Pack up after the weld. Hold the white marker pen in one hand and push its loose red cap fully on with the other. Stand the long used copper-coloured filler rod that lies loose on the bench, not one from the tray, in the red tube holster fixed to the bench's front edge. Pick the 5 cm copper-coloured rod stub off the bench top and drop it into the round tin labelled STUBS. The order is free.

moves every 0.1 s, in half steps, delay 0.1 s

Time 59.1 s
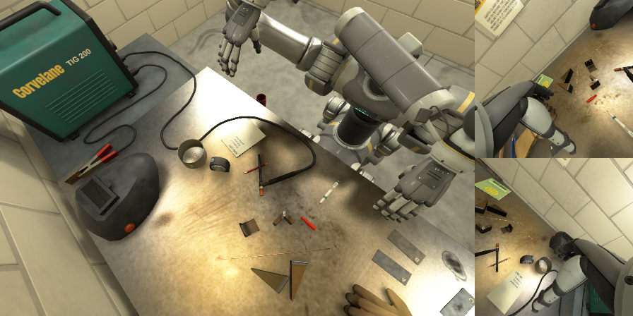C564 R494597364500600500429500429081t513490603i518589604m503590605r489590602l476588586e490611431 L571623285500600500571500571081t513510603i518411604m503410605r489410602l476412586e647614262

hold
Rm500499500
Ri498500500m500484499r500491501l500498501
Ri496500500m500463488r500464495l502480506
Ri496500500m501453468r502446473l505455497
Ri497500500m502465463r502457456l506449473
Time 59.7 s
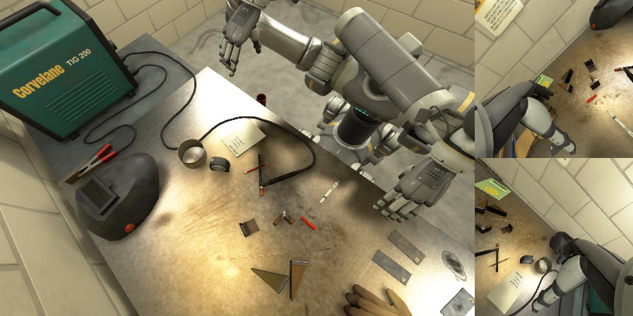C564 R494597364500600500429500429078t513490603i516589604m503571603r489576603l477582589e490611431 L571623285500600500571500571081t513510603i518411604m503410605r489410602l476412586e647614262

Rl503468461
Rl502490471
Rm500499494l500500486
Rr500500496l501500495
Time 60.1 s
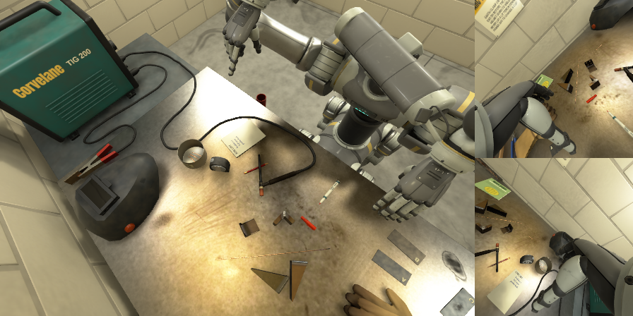C564 R494597364500600500429500429061t513489603i513589604m505536566r491533560l482533554e490611431 L571623285500600500571500571081t513510603i518411604m503410605r489410602l476412586e647614262

Rm500500497r500500498l500500498 Lm500501500
Rr500500498l500500499 Li498500500m500516499r500509501l500502501
Rr500500499 Li497500500m500537488r500536496l502520506
Li496500500m501547468r502554473l505545497
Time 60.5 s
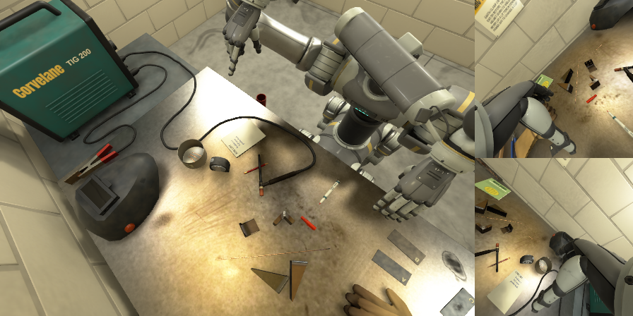C564 R494597364500600500429500429061t513489603i513589604m505536563r491533557l482533551e490611431 L571623285500600500571500571081t513510603i517411604m503421605r489416603l477414587e647614262

Li497500500m502535463r502544457l506551473
Rr500501499 Lr502520462l504533460
hold
Lm500501494l500500488
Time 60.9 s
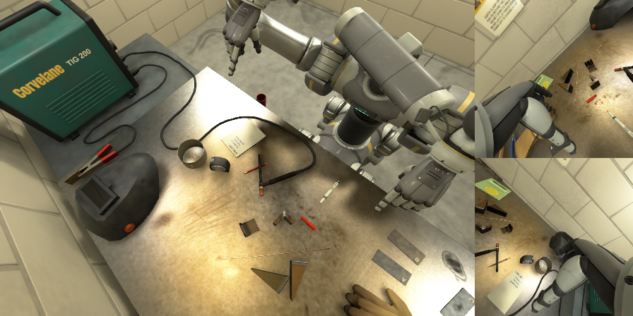C564 R494597364500600500429500429061t513489603i513589604m505536563r491534556l482533551e490611431 L571623285500600500571500571061t513510603i513411604m505463567r491467561l482468558e647614262

Lr500499496l500499496
R495508491t500504501i500497501 L497502500500506500500t500497501i500503501m500500497
R485522475500498500500t500507501i500493501 L494506501500514500500t500493501i500507501
R473538454t500509499i500490498 L491512498500522500500t500491499i500510498
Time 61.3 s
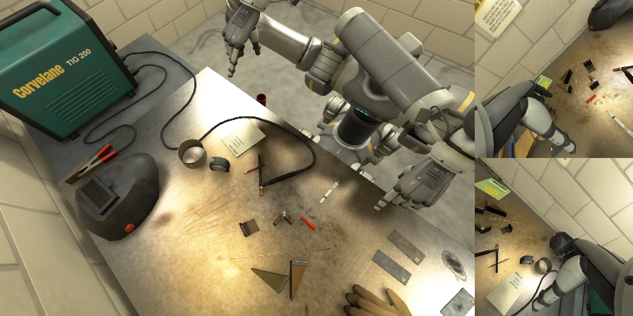C564 R494598363500600500429500429060t513490603i513588604m505536563r491534556l482533551e490611431 L571623285500600500572500569060t513510603i513412604m505464563r491466556l482467551e647614262

R463550438500496500500t500510494i500490493 L487516497500530500500t500490494i500510493
R459556430t500511489i500491489 L487516497500536500500t500489489i500509489
R457558429500496500500t500510488i500491489 L486516499500538500500t500489488i500509489
R457558429500496500500t500510491i500491493e487518471 L486516499500536500500t500490491i500509493
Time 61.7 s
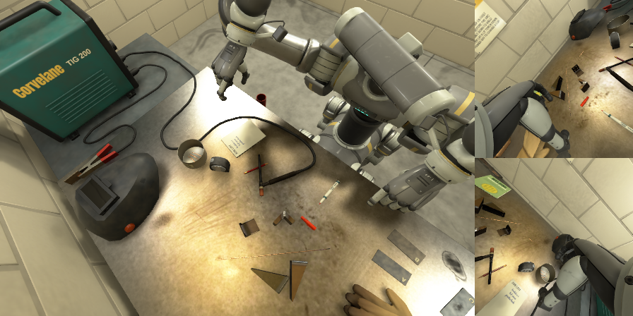C564 R485610349500600501431500427036t513506597i513572596m505536563r491534556l482533551e487616426 L568626285500600500587500549037t513495597i513427596m505464563r491466556l482467550e649619261

R456560428499496502500t501510496i501490497e489516470 L484516497500536500500t500490496i500510497
R456560428499496502500t501510498i501490499 L484516497500538500500t501490498i501510499
R456560428498496499500t501510500i501490500 L486518499502538501500t501496500i501505500e504516498
R457560429500496500500t501508500i501495500 L486518499502536501500i500504500
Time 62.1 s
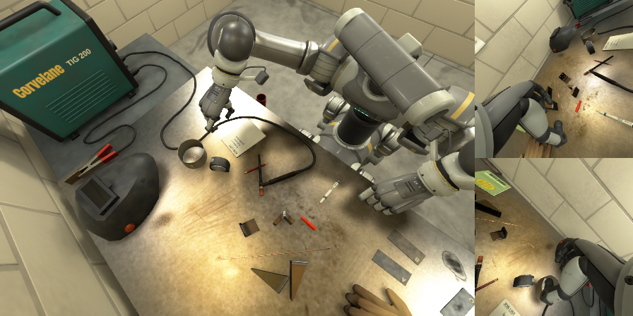C564 R475623332500600500434500425018t514517590i514560591m505536563r491534556l482533551e484620418 L564630284500600500598500522018t514483591i514440591m505464563r491466556l482467550e649624259

R459558427499496502500t500502500i500499500 L487516500500536500500i500502500
R457560426499496502500t500499499i501495498m500500499r500500499l501500499 L486518499500538500500t500499500
R456562428500496500500t499495500i500498500m500501500r501500500 L484518497500538500500t500496500
R457558429500496500500t500499500r501500500 L486516499500536500500t500496499i501504499m500500499r500500499l500500499
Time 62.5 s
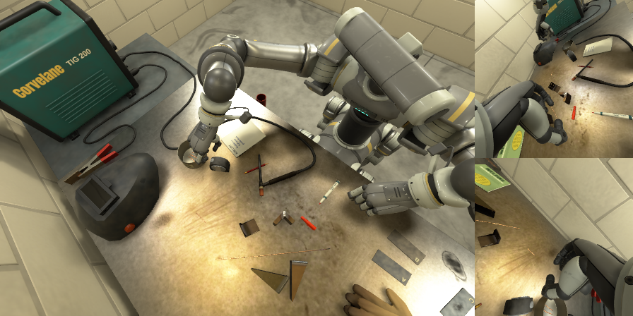C564 R466636316500600501436500423012t514521590i515555591m505536562r491534555l482533550e482624408 L561634284500600500600500493017t514482591i514442591m505464563r491466556l482467550e649628258

R457556429499496502500t500502500r500500501 L484516500500536500500t500499500i500501500m500499500
R457560429499496502500t501509498i501493497m500500498r499500499l500500499 L484518497500538500500t500499499i500502499
R456562428498496499500t500501500i499500500m500499500r499500500l500500501 L484518497500538500500t500499500i499498500
R457560429498496499500t500501500i500499500l500500501 L486516499500536500500t500499500
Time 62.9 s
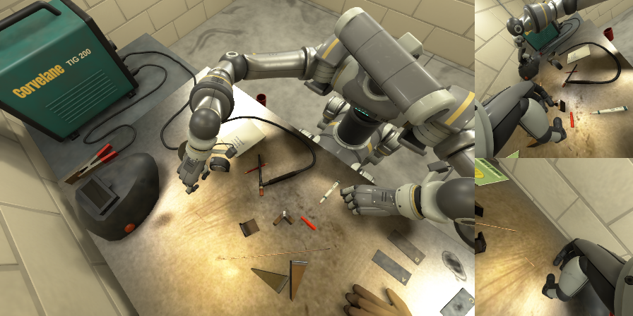C564 R457650300500600501439501421007t514525590i515552590m505537561r492534555l482533549e482630394 L558638284500600500594500465013t514479590i514444591m505463562r492466555l482467550e645632257

R459560430499496502500t500499501i499503502m500500501 L486516499500536500500r500500501e477508497
R466568441499496502500 L486518499500538500500m500501500
R473580457 L486518499500538500500
R483576476i500501500 L484518500500536500500
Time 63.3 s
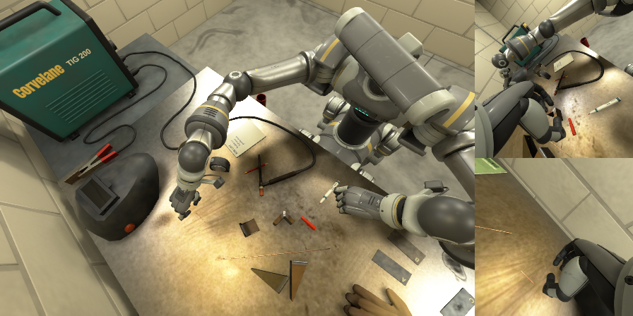C564 R448664286501600500441501419009t514524590i515554592m505537562r491534556l482533550e485635379 L555641283500600500580500440013t514478590i514442591m505463563r492466556l482467550e639635256

R493558489 L486516499500536500500
R500532497 L486514499500538500500
R502512501 L486516499500538500500
L486518499500536500500
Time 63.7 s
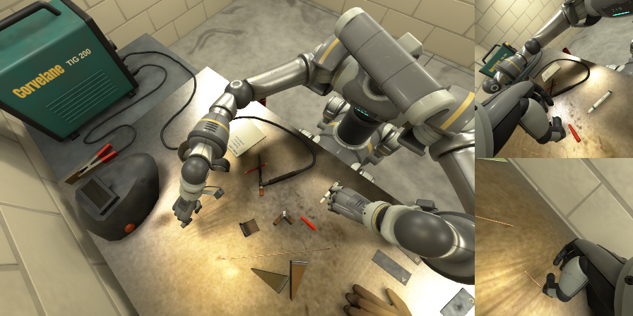C564 R447675283500600500441500419009t514524591i515555592m505537562r491534556l482533550e486642376 L551645283500600500560500420013t514478590i514442591m505464563r492466556l482467550e632638255

L486518499500536500500e465504502
R500500500 L486518499498536499500
L484516500498536499500
L483516499500538500500
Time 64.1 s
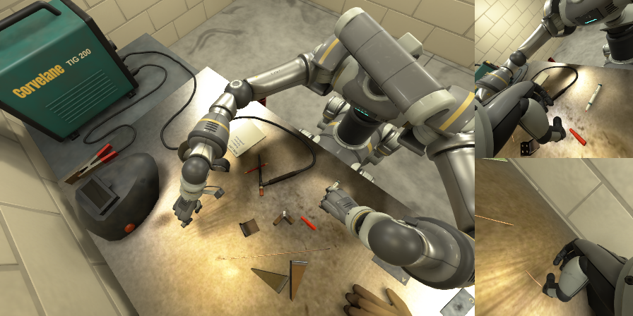C564 R447675284500600500441500419009t514524591i515555592m505537562r491534556l482533550e486642377 L548649283500600500535500406013t514478590i514442591m505464563r492466556l482467550e623640256

L484516497500538500500
L486518499500536500500
L486518499500536500500
L486516499500536500500e467490509
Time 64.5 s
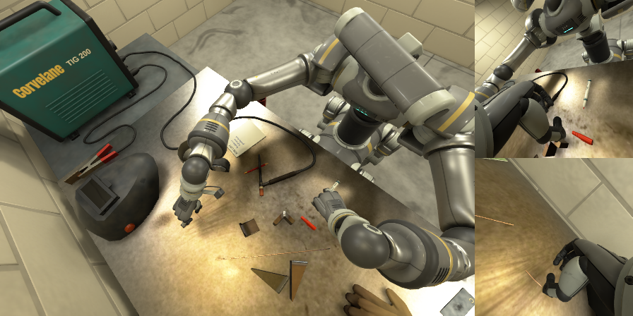C564 R447675284500600500441500419009t514524591i515555592m505537562r491534556l482533550e486642377 L545653282500600500507500400013t514478590i514442591m505464563r492466556l482467550e614642257

L486516499500536500500e472474508
L486514499499538502500e473468511
L486516499500538500500e471468513
L484518500500536500500e470468514
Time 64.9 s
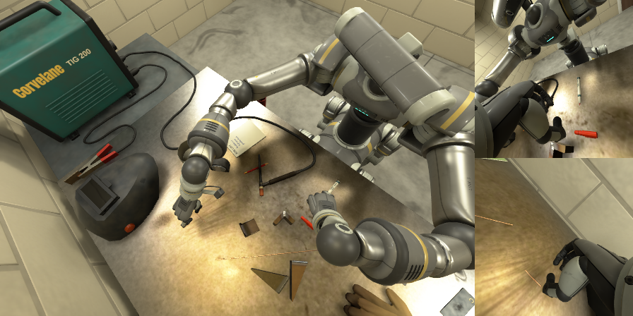C564 R447675284500600500441500419009t514524591i515555592m505537562r491534556l482533550e486642377 L541656282500600500478500402013t514478590i514442591m505464563r492466556l482467550e607638259

L484518497500536500500e470470514
L484516497499538502500e469470516
L486516499499538502500e469470519
L487532500500534500500e472486516
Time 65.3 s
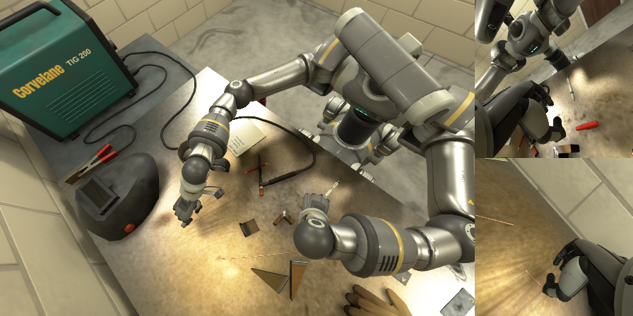C564 R447676283500600500441500419009t514524591i515555592m505537562r491534556l482533550e486642377 L538660282500600500454500411013t514478590i514442591m505464563r492466556l482467550e600631262

L490556500500528500500e475500511
L491568498500520500500e485510506
L496558499e493516499
L499536502
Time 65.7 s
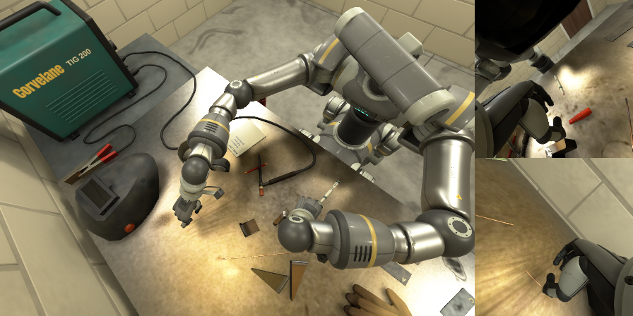C564 R447676283500600500441500419009t514524591i515555592m505537562r491534556l482533550e486642377 L536670281500600500436500423013t514478590i514442591m505464563r492466556l482467550e595630265

L500514500
hold
hold
R500504500
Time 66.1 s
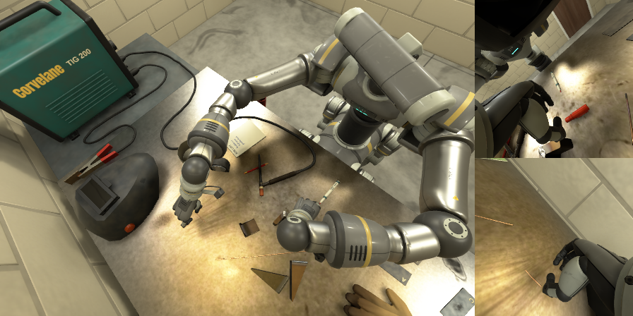C564 R447675284500600500441500419009t514524591i515555592m505537562r491534556l482533550e486642377 L536675282500600500436500423013t514478590i514442591m505464563r492466556l482467550e595632265

R501520498
R504536498
R506550499
R504556501
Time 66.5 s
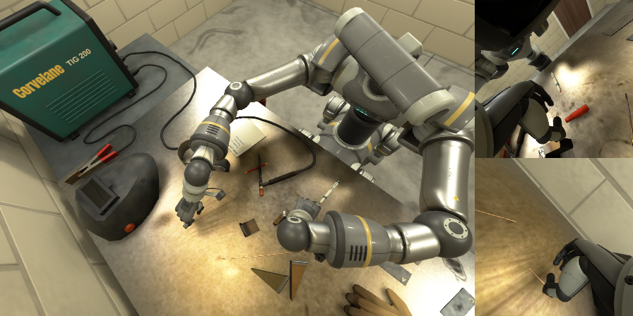C564 R448681283500600500441500419009t514524591i515555592m505537562r491534556l482533550e485644377 L536675282500600500436500423013t514478590i514442591m505464563r492466556l482467550e595632265

R504550501
R502536501
R500518500
hold
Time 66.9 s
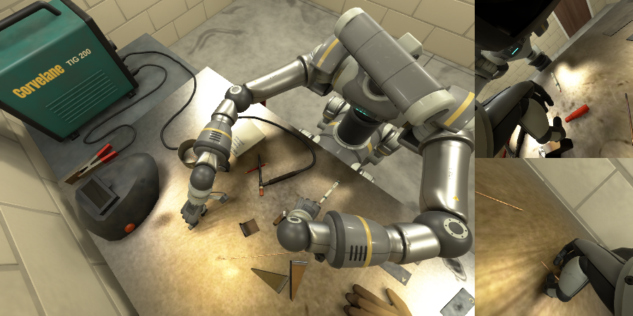C564 R448689283500600499441500419009t514524590i515555591m505537562r491534556l482533550e485649378 L536675282500600500436500423013t514478590i514442591m505464563r492466556l482467550e595632265

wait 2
R500506500
R500504500t500501501i500499501
Rt500505500i500496501
hold
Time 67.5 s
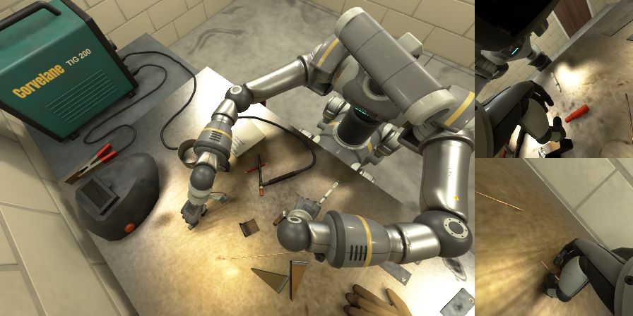C564 R448689283500600499441500419009t514524590i515554591m505537562r491534556l482533550e485649378 L536675282500600500436500423013t514478590i514442591m505464563r492466556l482467550e595633265

Ri500496500
Ri500496500
R502504501i500496500
Rt500501500i500496501
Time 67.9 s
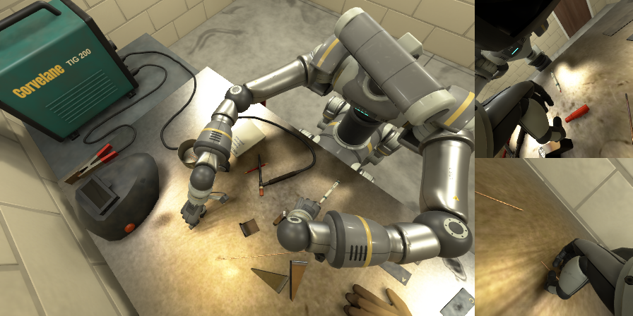C564 R448690283500600499441500419002t514529590i515550591m505537562r491534556l482533550e485649378 L536675282500600500436500423013t514478590i514442591m505464563r492466556l482467550e595632265

Rt500503501i500496501
Ri500496501
Rt500504500i500496500
Rt500504500
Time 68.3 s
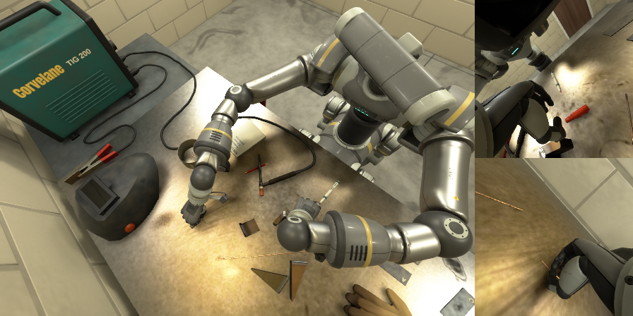C564 R448689283500600499441500419000t514531591i516545591m505537562r491534556l482533550e485649378 L536675282500600500436500423013t514478590i514442591m505464563r492466556l482467550e595632265

Rt500504500i500498500
Rt501503498i501497498l500500499
Rt501507495i501493495m500500497r500500497l500500498
Rt502509494i502491494
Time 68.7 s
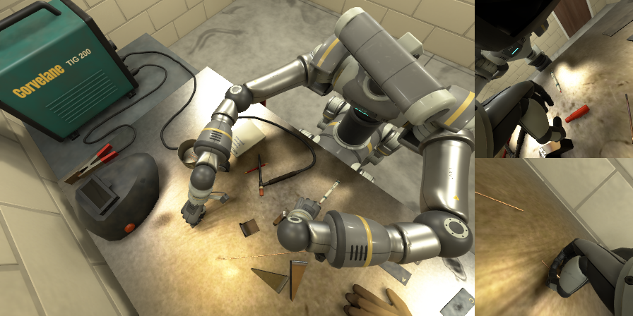C564 R448689283500600499441500419000t514533591i516544592m505537562r491534556l482533550e485649378 L536675282500600500436500423013t514478590i514442591m505464563r492466556l482467550e595632265

Rt501509495l501500498
Rm500500497r500500498l501501498
Rr500500498
Rm500500497r500500498l500500498
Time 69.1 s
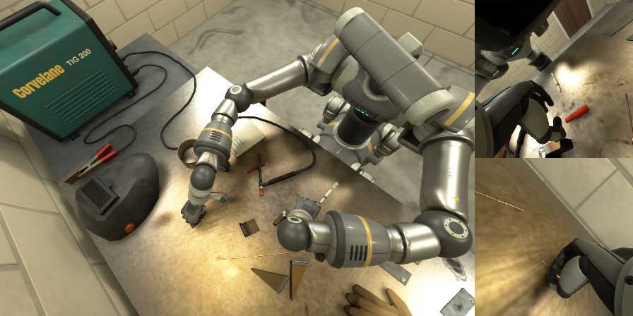C564 R448690283500600499441500419000t515533590i516543591m505537559r491534553l482533547e485649378 L536675282500600500436500423013t514478590i514442591m505464563r492466556l482467550e595632265

R500502500 L501504498
R500490500m500500498r500500498l500500498 L503518500
R500472500t501507496i501493496m500500498r500501498 L503536500500502500500
R500446500 L506548499
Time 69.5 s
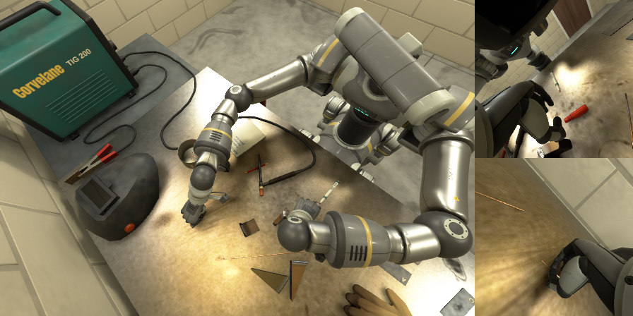C564 R448689283500600500441500419000t515533590i516543591m505537556r492534551l482533546e485648378 L536676281500600500436500423013t514478590i514442591m505464563r492466556l482467550e595633264

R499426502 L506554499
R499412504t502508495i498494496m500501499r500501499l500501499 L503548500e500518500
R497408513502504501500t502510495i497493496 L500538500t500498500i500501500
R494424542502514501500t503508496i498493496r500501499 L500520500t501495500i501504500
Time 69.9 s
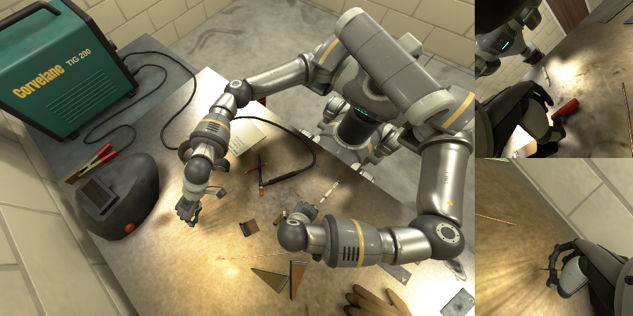C564 R448676284500600500441500419000t514534590i520542591m505537554r492535549l482533544e485641377 L537686281500600500435500424013t514478590i514442591m505464563r492466556l482467550e596639264

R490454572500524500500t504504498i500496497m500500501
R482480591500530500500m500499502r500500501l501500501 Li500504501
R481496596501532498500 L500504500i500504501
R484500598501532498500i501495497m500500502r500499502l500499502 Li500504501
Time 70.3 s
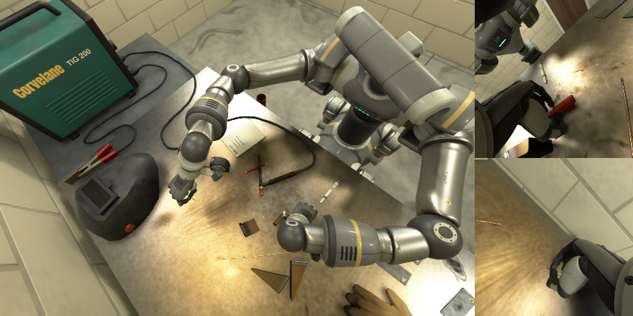C564 R446662298499600500429499430000t514533590i516543592m505537555r492535548l482534544e482635389 L537690281500600500435500424007t515474590i515446591m505464562r492466556l482467550e596639264

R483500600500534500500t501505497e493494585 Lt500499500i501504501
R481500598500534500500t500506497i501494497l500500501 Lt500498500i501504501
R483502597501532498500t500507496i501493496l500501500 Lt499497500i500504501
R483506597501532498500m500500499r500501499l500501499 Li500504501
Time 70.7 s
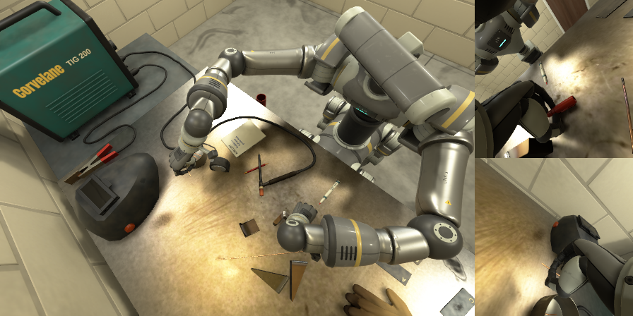C564 R442662320500600500413499450000t516533590i516543592m505537556r492534550l482534546e480635408 L537690282500600500435500424003t515473590i516451591m505464562r492466556l482467550e596640264

R484514593500532500500t501508496i501492495 Lt500498499i500502499m500500499r500500499
R487540572500524500500t502509495i498492494m500500498r500501498 Lt501495497i501505497m500500498r500500497l501500498
R492566545501514498500t503507497i498494496l501500499 Lt502491495i502508495m500500497
R496566520501506498500t504504498i500496497m500500501r499500500l501500500 Li501507496m500500497
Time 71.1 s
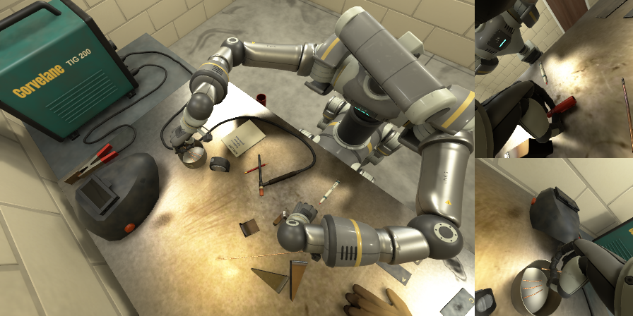C564 R439666340500600500404500471000t513533590i517542592m505537555r492535549l482534545e481638423 L537690282500600500435500424001t514472590i516452591m505464561r492466555l482467549e596640264

R499548504 Lt501491497i501508497m500500497r500500498l500500498
R500524500m500500502r500499502l500499502 Lm500500497r500500498
Lr500500498l500500498
Rt501506497i500494496l500500501 Lm500500497r500500498l501499498
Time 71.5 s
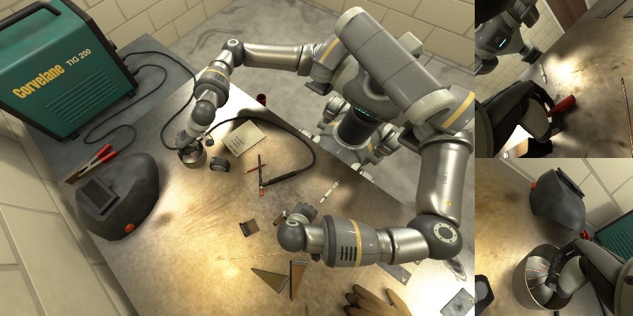C564 R438677343500600500404500474000t516533591i517543592m505537556r491535549l482534545e482641426 L537690282500600500435500424000t515471589i516453590m505464558r492466552l482467547e596640264

hold
Rt501507496i501493495m500500499r500500499l500500499 Lm500500498r500500498l500499498
hold
Rt502509495i502492495m500500498r500501498l501500499 Lm500499498r500499498
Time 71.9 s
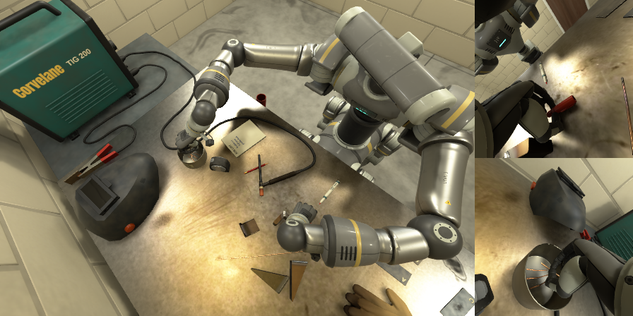C564 R438677343500600500404500474000t515533591i516543592m505537556r492535550l482534546e482641426 L537690282500600500435500424000t515471590i516453590m505464555r492466550l482466544e596640264

R498500496
Rt502510495i502491494l500501499
hold
Rt502511494i502490493m500501499r500501498l500501499
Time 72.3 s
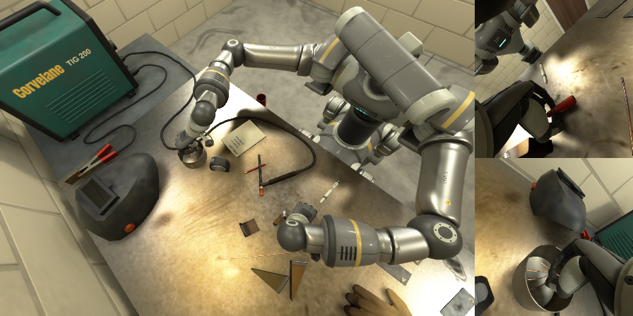C564 R438677342500600500404500473000t515533591i516543592m505537555r492535549l482534545e482641425 L537690282500600500435500424000t515471590i516453590m505463553r492466548l482466544e596640264

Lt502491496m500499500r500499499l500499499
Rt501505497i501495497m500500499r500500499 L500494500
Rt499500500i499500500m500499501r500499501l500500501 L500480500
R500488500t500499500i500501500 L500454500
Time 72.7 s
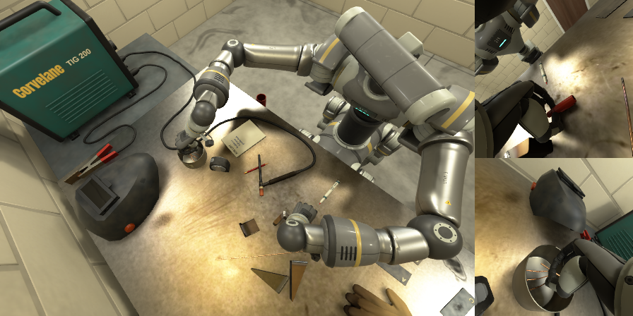C564 R438677342500600500404500473000t516533591i516543592m505538554r492536547l482535544e482641425 L537689282500600500435500424000t515470590i516453591m505462553r492465547l482465543e596639264

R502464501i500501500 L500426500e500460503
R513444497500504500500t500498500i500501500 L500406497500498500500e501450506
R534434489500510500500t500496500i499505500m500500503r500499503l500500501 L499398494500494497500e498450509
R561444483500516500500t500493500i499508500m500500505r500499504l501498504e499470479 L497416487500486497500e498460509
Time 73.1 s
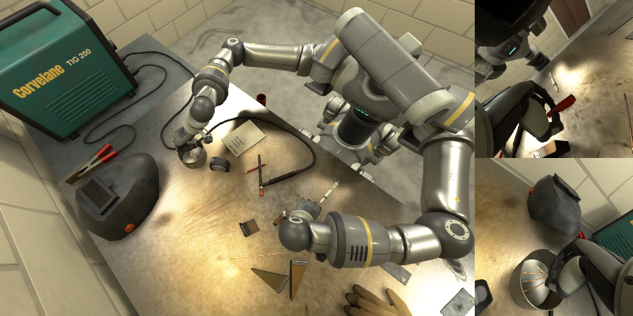C564 R439670342500600500403500475000t515532591i516544592m506537555r492535548l481535545e482639424 L537674281500600500436500423000t515470590i516453591m505462553r492465547l482465543e596632264

R584472476500522500500t499490500i498511500m500500503r500499503l501498503 L495450481499472494500
R597492471500526500500t499489500i499511500m500500502l500499502 L494478472499464492500
R599502467501526498500t499494500m500500503r500500502l500500501 L493496468499464492500
R599500467501526498500r500500503l500500501e497476443 L493500471499464494500
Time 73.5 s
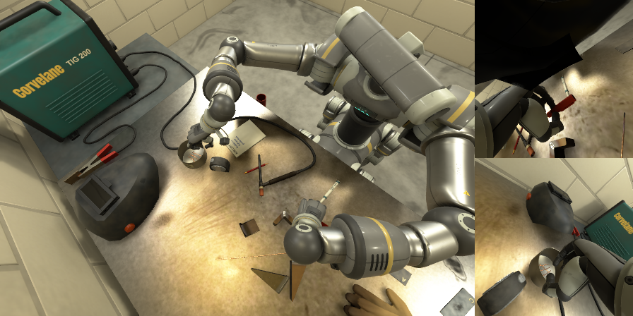C564 R456662337500600499400500490012t515522591i514555592m506537559r492534552l482533548e481635418 L536661277504600500451502413000t515470590i516453591m505462553r492465547l482465543e596626265

R601498469500526500500m500500503r500500502l500500501e503454440 L494498472499462494500
R602498470500526500500r500500502l500500501e511440436 L496498471498462493500
R599502470501526498500e517434431 L494502469498462493500
R599500470501526498500l501500501e525430425 L494500469498464493500
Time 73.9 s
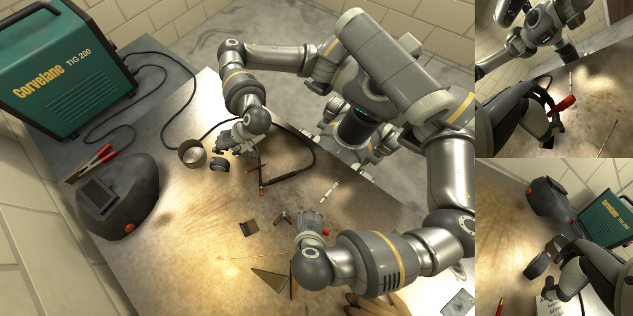C564 R479662330500600500400500510016t514520591i514559592m506537562r492534555l482533549e482626405 L535661271509600501478503402000t515470590i516453591m505462553r492465547l482465543e597627265

R599500470500526500500e535430420 L494500469501464493500
R599500470500528500500e542432421 L493498471501464493500
R601500472501528498500e551438415 L494500472498462493500
R599500470498526499500e550458417 L496500471498462493500t501492496i501509494r499499499
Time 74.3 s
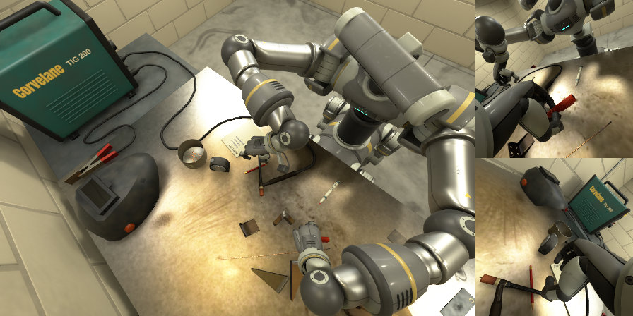C564 R501662324499600500405499530016t514520591i514559592m506537562r492534556l482533550e489610388 L534661264514599504506504400000t515470590i516453591m505462553r492465547l482465543e598627264

R599500467498526499500e547478417 L496500471499464494500
R598502469501526498500e551488415 L493500471499464494500
R599500470500526500500 L494498469498464493500
R602498470498526499500 L496498471498462493500
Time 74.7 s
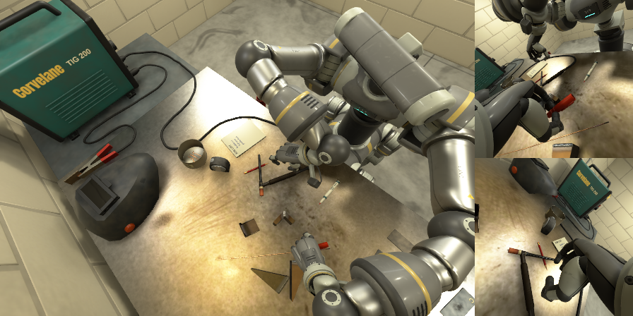C564 R523662318500600501413499549016t514520591i514559592m506537562r492534556l483533550e501604369 L533661258517598508535502406000t515470590i516453591m505462553r491464547l482465542e600627263

R599500470498526499500 L496502471501462493500
R598502469500526500500 L494502469501464493500
R599502470500526500500 L493500471498464493500
R591516474500524500500e550534435 L496496471498464493500e507488498
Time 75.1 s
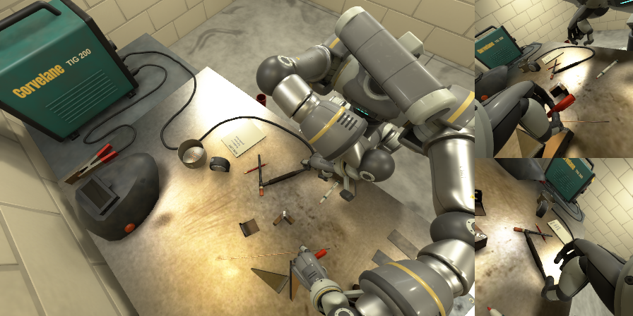C564 R546662311499600500424500565016t514520591i514559592m506537562r492534556l483533550e515603353 L532661251520597513560499420000t515470590i516453591m505462553r491464547l482465542e601627263

R575544478500520497500 L496498471498464493500
R547558484500514497500 L491502470498462493500
R522552492e509536476 L493498471499464494500
R507534501e497532487 L498496477499470494500
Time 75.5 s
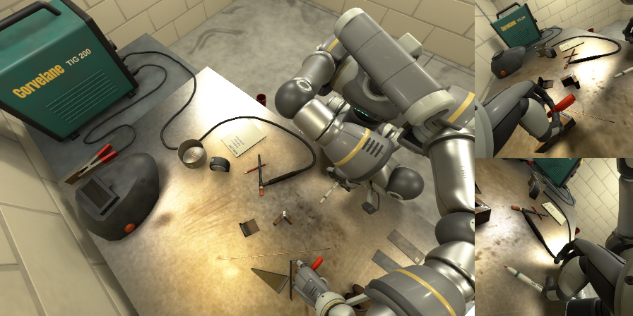C564 R562670306500600500435500576016t514520591i514559592m506537562r492534556l483533550e524611341 L530661244521596518580494440000t515470590i516453591m505462553r491464547l482465542e603626262

R499516502 L497500482498476496500
R498504499500500500500 L497502487500486497500
hold
L500502500500498500500
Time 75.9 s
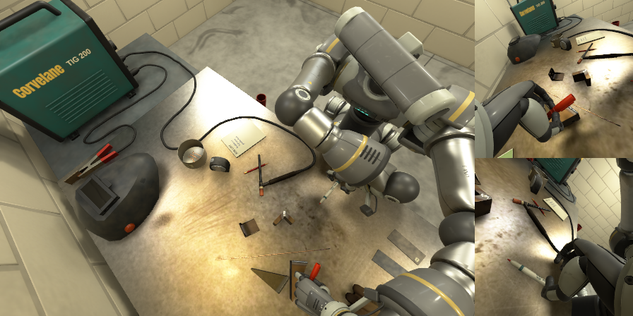C564 R563674306500600500435500576016t514520591i514559592m506537562r492534556l483533550e524615340 L530660240520596521589491456000t515470590i516453591m505462553r491464547l482465542e603625262

R499500502 L499500502
hold
R500510500
R500528500e495524493
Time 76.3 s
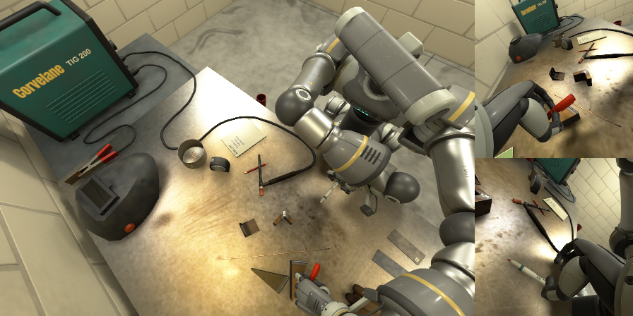C564 R563674307500600500435500576016t514520591i514559592m506537562r492534556l483533550e524615340 L530660240520596522590491457000t515470590i516453591m505462553r491464547l482465542e604625262

R500546500e489550488
R500556500e489554488
R500554500e492548491
R500544500e492548494
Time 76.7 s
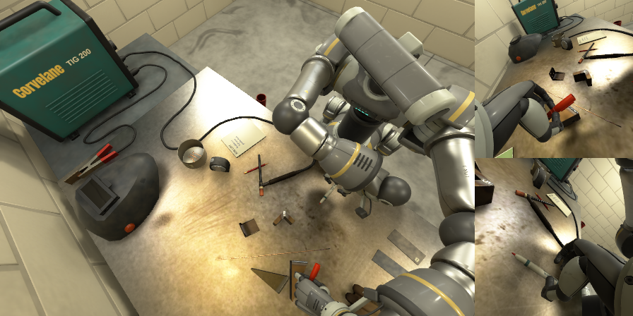C564 R563683306500600500435500576016t514520591i514559592m506537562r492534556l483533550e522624338 L530660240520595522590491457000t515470590i516453591m505462553r491464547l482465542e604625262

R500528500e493540496
R500512500
hold
hold
